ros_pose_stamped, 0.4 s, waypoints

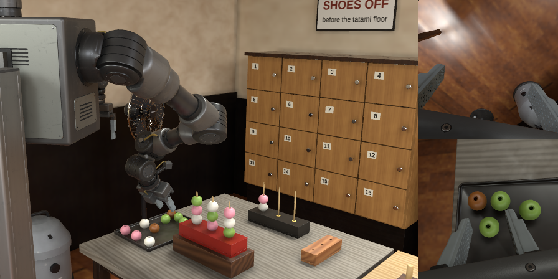R 515 -248 70, 55 -25 -80, -42 -91 0, 45. L 650 44 277, 0 0 -100, 0 100 0, 110. Camera -961 -617 658, 96 14 -23, 15 -99 1
right_pose: {position: {x: 0.5150, y: -0.2477, z: 0.0697}, orientation: {x: 0.926, y: -0.206, z: 0.310, w: 0.067}}
right_gripper: {position: 0.0450}
left_pose: {position: {x: 0.6500, y: 0.0440, z: 0.2768}, orientation: {x: 0.000, y: -1.000, z: 0.000, w: 0.000}}
left_gripper: {position: 0.1100}

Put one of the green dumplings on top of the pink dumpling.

right_pose: {position: {x: 0.5195, y: -0.2451, z: 0.0234}, orientation: {x: 0.926, y: -0.206, z: 0.310, w: 0.068}}
left_pose: {position: {x: 0.6503, y: 0.0443, z: 0.2766}, orientation: {x: 0.000, y: -1.000, z: 0.000, w: 0.000}}
